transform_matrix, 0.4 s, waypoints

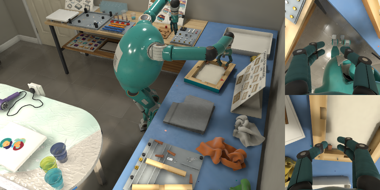R 591 -195 888, 0 0 -100, -80 60 0, 24, tips 0 -21 146, 12 20 147, -12 20 147. L 293 138 1052, 0 1 -100, -1 -100 -1, 40, tips 0 29 146, 12 -28 147, -12 -28 147. Base. Camera -284 -1625 2027, 11 74 -67, 98 -21 -7
right matrix: -0.597 -0.802 -0.001 0.591 -0.802 0.597 0.000 -0.195 0.001 0.001 -1.000 0.888; gripper: 0.024; thumb: 0.000 -0.021 0.146; index: 0.012 0.020 0.147; middle: -0.012 0.020 0.147
left matrix: 1.000 -0.007 0.004 0.293 -0.007 -1.000 0.006 0.138 0.004 -0.006 -1.000 1.052; gripper: 0.040; thumb: 0.000 0.029 0.146; index: 0.012 -0.028 0.147; middle: -0.012 -0.028 0.147
base: 0.000 0.000 0.000

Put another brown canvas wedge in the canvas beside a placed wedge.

right matrix: 0.011 -1.000 -0.006 0.576 -1.000 -0.011 0.000 -0.281 0.000 0.006 -1.000 0.924; thumb: 0.000 -0.022 0.146; middle: -0.012 0.019 0.147
left matrix: 1.000 -0.007 0.005 0.293 -0.007 -1.000 0.007 0.137 0.004 -0.007 -1.000 1.052
